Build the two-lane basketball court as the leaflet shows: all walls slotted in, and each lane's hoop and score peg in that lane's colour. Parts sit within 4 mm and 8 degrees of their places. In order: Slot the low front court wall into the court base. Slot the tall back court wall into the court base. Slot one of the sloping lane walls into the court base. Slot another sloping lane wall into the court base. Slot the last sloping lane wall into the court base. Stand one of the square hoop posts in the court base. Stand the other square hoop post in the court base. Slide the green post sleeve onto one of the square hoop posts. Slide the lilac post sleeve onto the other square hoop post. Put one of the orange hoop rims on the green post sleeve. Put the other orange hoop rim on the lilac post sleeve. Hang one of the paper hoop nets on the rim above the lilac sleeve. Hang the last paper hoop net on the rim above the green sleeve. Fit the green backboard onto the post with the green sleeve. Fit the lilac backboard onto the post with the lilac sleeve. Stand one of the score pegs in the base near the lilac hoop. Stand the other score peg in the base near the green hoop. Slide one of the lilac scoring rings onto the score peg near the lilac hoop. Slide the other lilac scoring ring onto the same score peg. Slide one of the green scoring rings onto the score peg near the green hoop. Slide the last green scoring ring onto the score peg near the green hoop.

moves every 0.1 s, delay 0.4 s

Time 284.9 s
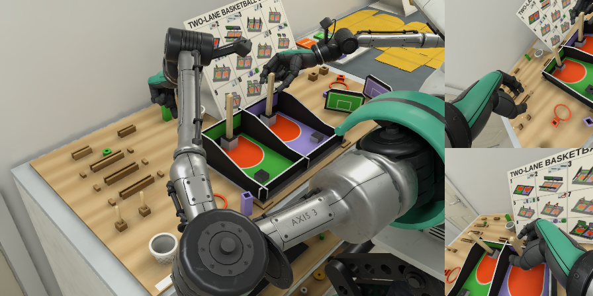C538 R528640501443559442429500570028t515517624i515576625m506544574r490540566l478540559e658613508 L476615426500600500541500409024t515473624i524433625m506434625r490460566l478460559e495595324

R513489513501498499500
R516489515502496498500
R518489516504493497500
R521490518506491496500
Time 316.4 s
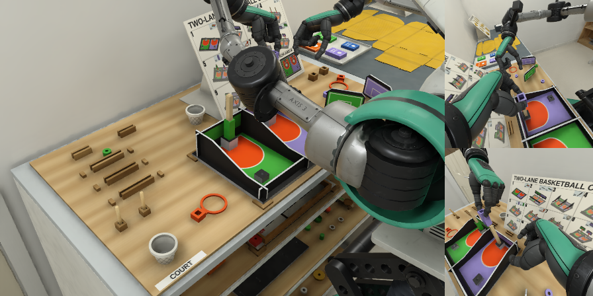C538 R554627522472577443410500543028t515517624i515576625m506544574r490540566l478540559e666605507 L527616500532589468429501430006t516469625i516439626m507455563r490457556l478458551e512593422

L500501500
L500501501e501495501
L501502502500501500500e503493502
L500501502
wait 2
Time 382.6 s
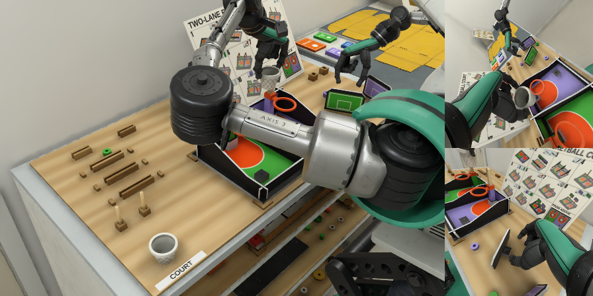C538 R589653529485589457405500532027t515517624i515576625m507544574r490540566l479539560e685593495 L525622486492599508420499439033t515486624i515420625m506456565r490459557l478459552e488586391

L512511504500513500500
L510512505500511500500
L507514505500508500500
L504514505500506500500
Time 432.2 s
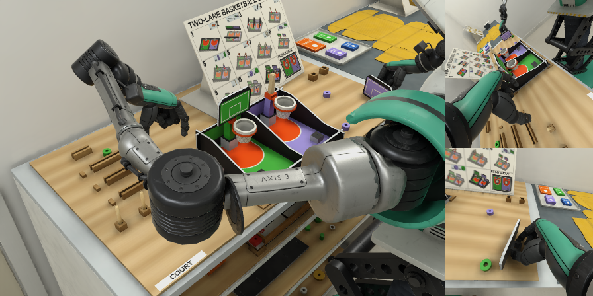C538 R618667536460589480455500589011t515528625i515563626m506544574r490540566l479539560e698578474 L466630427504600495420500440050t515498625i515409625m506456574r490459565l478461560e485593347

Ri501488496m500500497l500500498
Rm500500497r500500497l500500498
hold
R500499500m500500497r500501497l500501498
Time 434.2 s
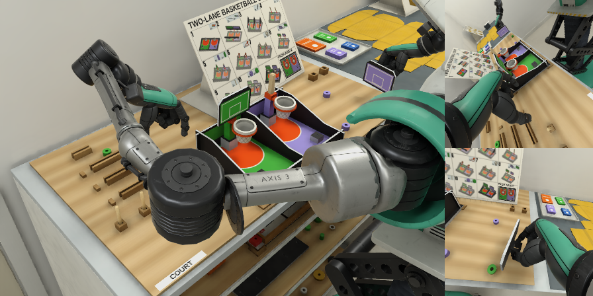C538 R614652534463590476445500584010t515529624i515562625m507545563r490542556l478541551e700577471 L466630427504600495420500440050t515498625i515409625m506456574r490459565l478461560e485593347

R478481493500484500500
R479481493500484500500t502511498r500501499l500500499
R479481493500484500500
R478481492500484500500
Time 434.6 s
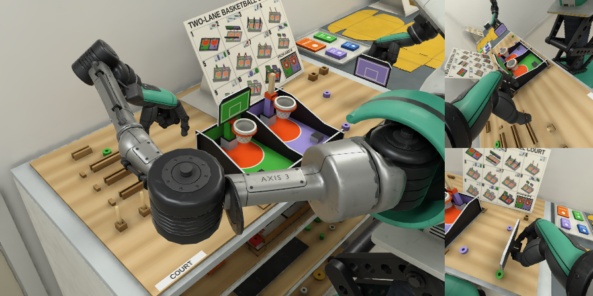C538 R604643531470589467425500567010t515529624i515562625m507545563r490542556l478541551e698582477 L466630427504600495420500440050t515498625i515409625m506456574r490459565l478461560e485593347

R477482492500484500500t502512497r500501500
R476483492500484501500
R475485491499484501500
R475486491500484500500
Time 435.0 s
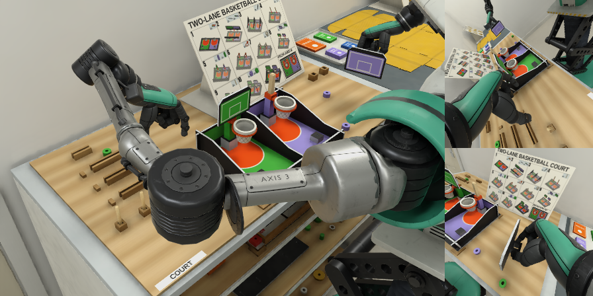C538 R596636528478590461413500550010t516528625i515562625m507545563r490543556l478541551e694587485 L466630427504600495420500440050t515498625i515409625m506456574r490459565l478461560e485593347

R474488491500484500500
R473489490500485500500
R472491490500485500500
R472493491500485500500
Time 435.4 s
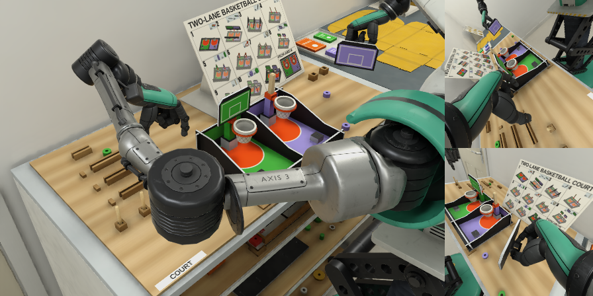C538 R585629523489589457403499524010t516528625i515562625m507545563r490543556l478541550e685593495 L466630427504600495420500440050t515498625i515409625m506456574r490459565l478461560e485593347

R472494490500485500500
R472495490500486500500
R472496490501486500500t500512497
R471496489501486500500
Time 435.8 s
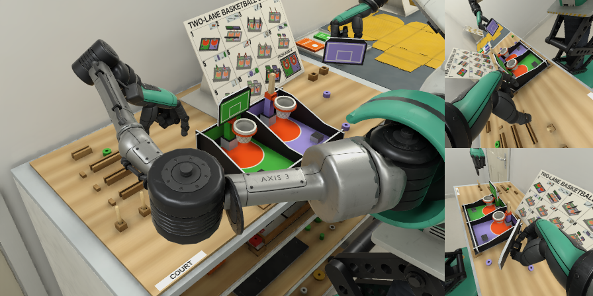C538 R573625519499589455400500502010t516528625i515562625m507545563r490543556l478541550e671599505 L466630427504600495420500440050t515498625i515409625m506456574r490459565l478461560e485593347

R471495489500485500500
R472495489500485501500e460500508
R472495488500486501500
R472495488500486500500
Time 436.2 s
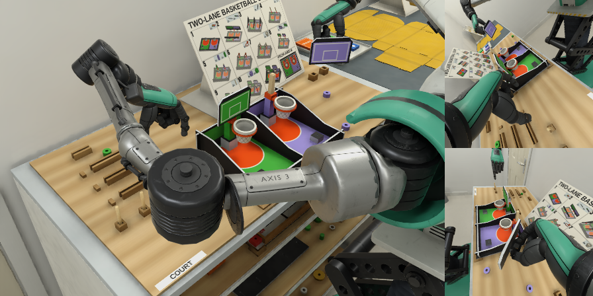C538 R563623515507590456401500483010t516528625i515562625m507545563r490543556l478541550e655604511 L466630427504600495420500440050t515498625i515409625m506456574r490459565l478461560e485593347

R472495488501486500500
R472495489501486500500
R472495489500486500500
R473495489500486500500
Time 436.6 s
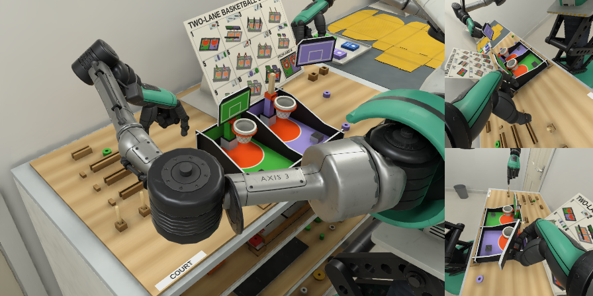C538 R551621510516589458408499462010t516528625i515562625m507545563r490543556l478541550e637604514 L466630427504600495420500440050t515498625i515409625m506456574r490459565l478461560e485593347

R476497489501488501500
R480501490501490501500
R484503492500493500500
R488505494500496500500
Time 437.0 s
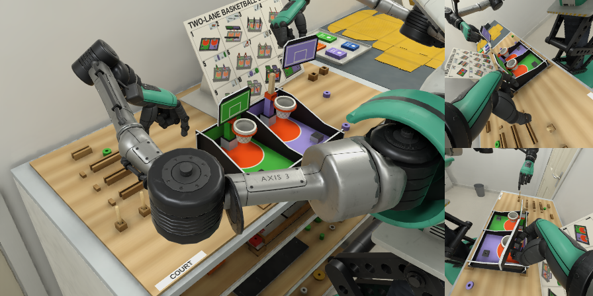C538 R538619505526589464419500441010t516528625i515562625m507545563r490543556l478541550e618602512 L466630427504600495420500440050t515498625i515409625m506456574r490459565l478461560e485593347

R491506496500498501500
R492506496500498501500
R494505496
R495503497501499500500
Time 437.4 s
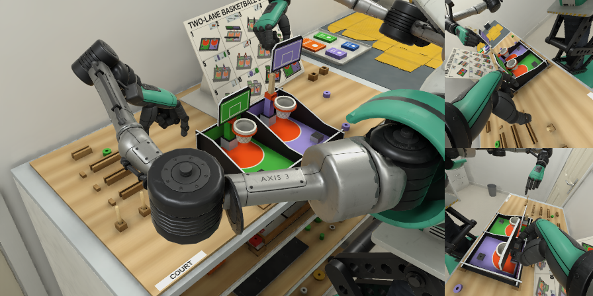C538 R531620502530590467426499432010t516528625i515562625m507545563r490543556l478541550e607600508 L466630427504600495420500440050t515498625i515409625m506456574r490459565l478461560e485593347

R497501499
R499500499
hold
hold
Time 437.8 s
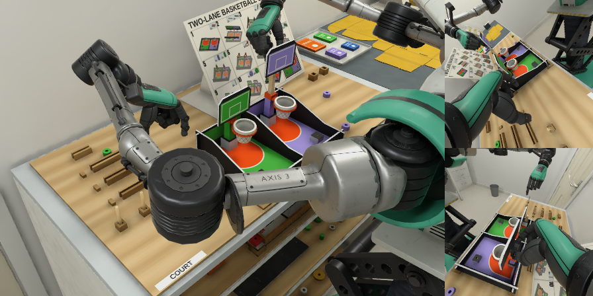C538 R528623500530590468428499431010t516528625i515562625m507545563r490543556l478541550e604601507 L466630427504600495420500440050t515498625i515409625m506456574r490459565l478461560e485593347

hold
hold
hold
hold
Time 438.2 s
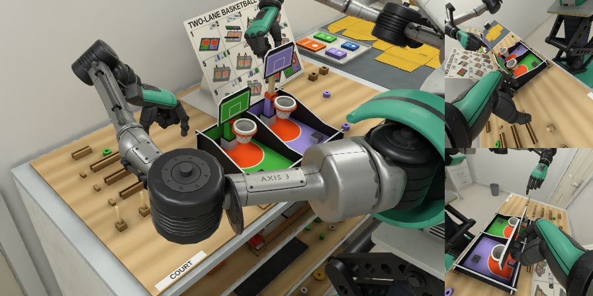C538 R528623500530590469428499431010t516528625i515562625m507545563r490543556l478541550e604601507 L466630427504600495420500440050t515498625i515409625m506456574r490459565l478461560e485593347

R500500500499499500500
R500501500
R499502500
R499502500500499500500
R500503500
R500503500500499499500
R500502501
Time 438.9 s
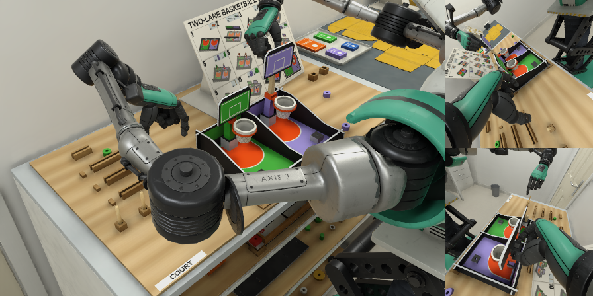C538 R528623500530590468429499430010t516528625i515562625m507545563r490543556l478541550e603601506 L466630427504600495420500440050t515498625i515409625m506456574r490459565l478461560e485593347

hold
R500500500
hold
hold
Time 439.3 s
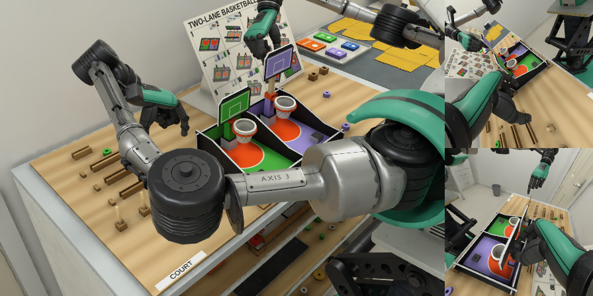C538 R527624500531590468430499429010t516528625i515562625m507545563r490543556l478541550e602601506 L466630427504600495420500440050t515498625i515409625m506456574r490459565l478461560e485593347

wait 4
R500500500t499512497i502489497
R500501500
R500502500
R500502500
R500502499
R500502499t502512497
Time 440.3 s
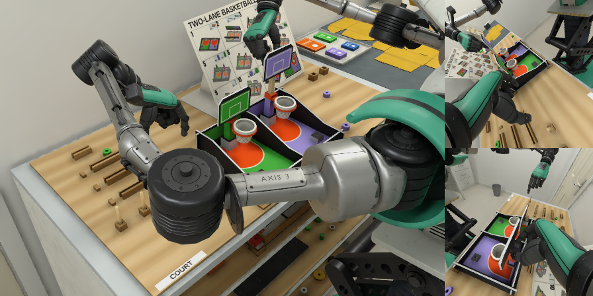C538 R527625500531590468430499429010t514529625i516562626m507545563r490543556l478541550e602601506 L466630427504600495420500440050t515498625i515409625m506456574r490459565l478461560e485593347

R501502500
R501502500e502498502
R500502500
hold
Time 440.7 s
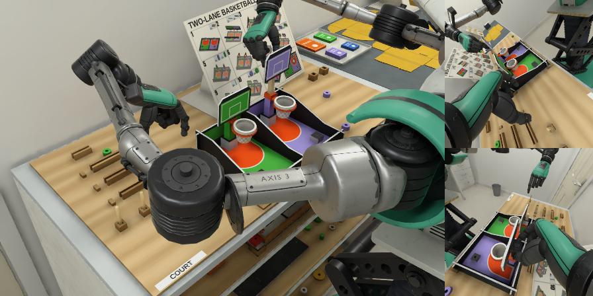C538 R527626500531590468430499429010t514529624i516563626m507545563r490543556l478541550e602602506 L466630427504600495420500440050t515498625i515409625m506456574r490459565l478461560e485593347

hold
hold
hold
hold
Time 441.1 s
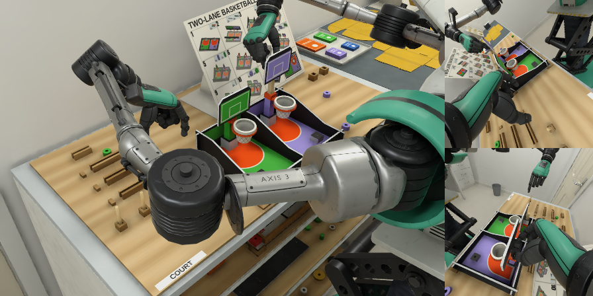C538 R527627500531590468430499429010t514529624i516563626m507545563r490543556l478541550e603601506 L466630427504600495420500440050t515498625i515409625m506456574r490459565l478461560e485593347

hold
R500502500t503512497
R500503500
R500504500500501500500
R500505500500502500500
R500505500500502500500
R500505500500502499500
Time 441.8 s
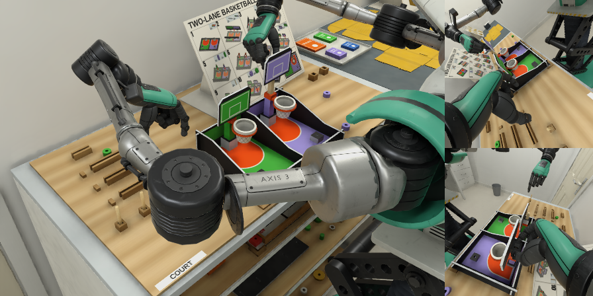C538 R527627500531590468430499429010t515529625i516563626m507545563r490543556l478541550e603602506 L466630427504600495420500440050t515498625i515409625m506456574r490459565l478461560e485593347

R501507500500502499500
R501509500
R500510500
R499511500
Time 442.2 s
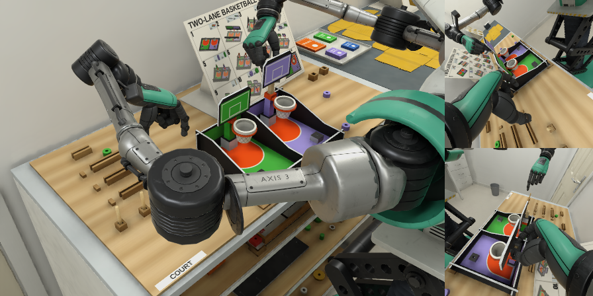C538 R527630500531589467427500431010t516529625i516563626m507545563r490543556l478541550e604603506 L466630427504600495420500440050t515498625i515409625m506456574r490459565l478461560e485593347

R499511500
R500511500
R500510500
R500508500
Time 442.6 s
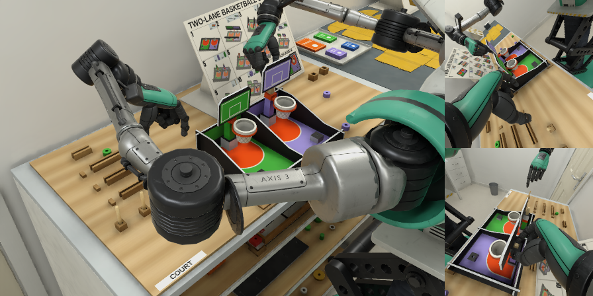C538 R527634500531589467427500432010t516529625i516563626m507545563r490543556l478541550e604605506 L466630427504600495420500440050t515498625i515409625m506456574r490459565l478461560e485593347

R500506500
R500505500
R500503500
R500502500
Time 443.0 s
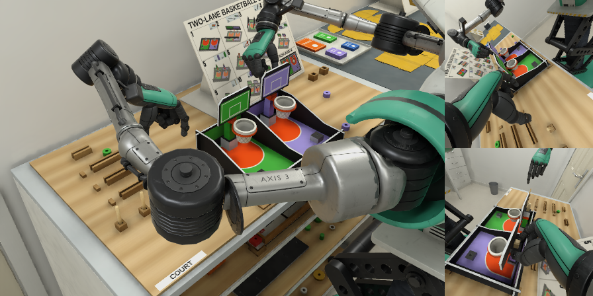C538 R527639500531589467427500432010t516529625i516563626m507545563r490543556l478541550e604607506 L466630427504600495420500440050t515498625i515409625m506456574r490459565l478461560e485593347

hold
hold
R500500500500500499500
hold
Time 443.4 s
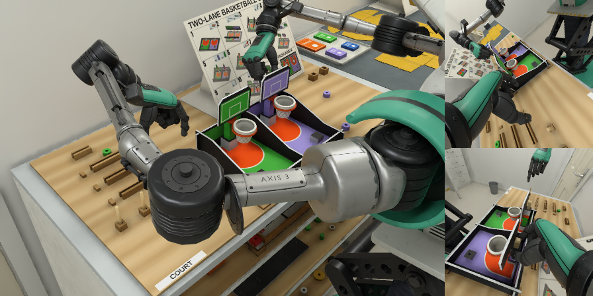C538 R527640500531589467427500432010t516529625i516562626m507545563r490543556l478541550e604608506 L466630427504600495420500440050t515498625i515409625m506456574r490459565l478461560e485593347

hold
hold
Rt500506499i500494499
Rt501500500i500499500
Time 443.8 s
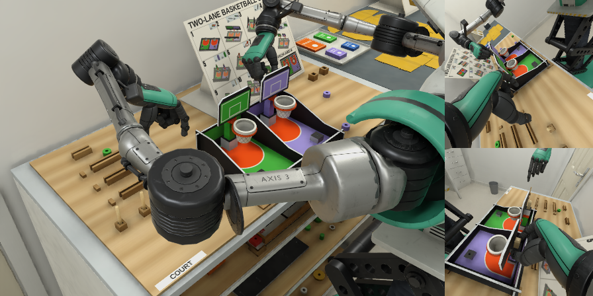C538 R527640500532589467427501432010t516529625i516562626m507545563r490543556l478541550e604608506 L466630427504600495420500440050t515498625i515409625m506456574r490459565l478461560e485593347

Rt500499500i500501500
Rt500499500i500502500
Rt500498500i500502500
Rt500497500i500503500
Rt500492500i500508500m500499504r500498504l500499503
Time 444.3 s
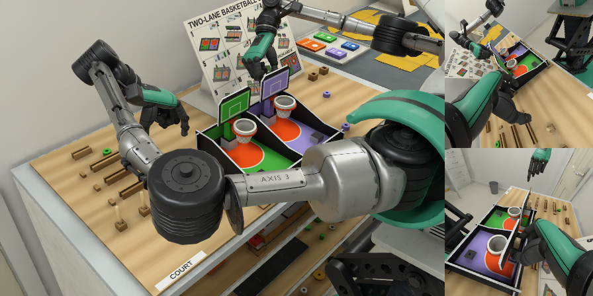C538 R527640500532589467427500432012t516527625i515563626m507545563r490543556l478541550e604608506 L466630427504600495420500440050t515498625i515409625m506456574r490459565l478461560e485593347

Rt499493500i500509500m500499506r500499503
Rt499496500m500500506r500498507l501498506
Rm499500506r500500504l501499503
Rm499500505r500500504
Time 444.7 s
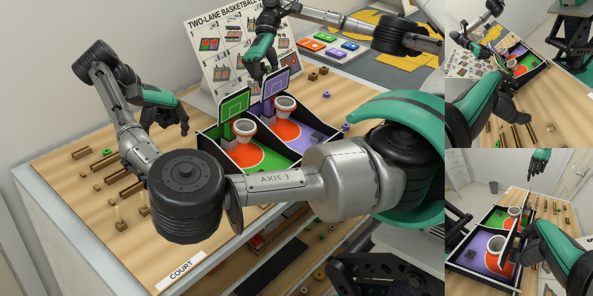C538 R527640500532589467427501432018t516523625i515568626m507545563r490543556l478541551e604608506 L466630427504600495420500440050t515498625i515409625m506456574r490459565l478461560e485593347

Rm500499504r500500502l500500502
Rm500500502r500500502
Rm500500502r500500502
Rm500500501l500500502
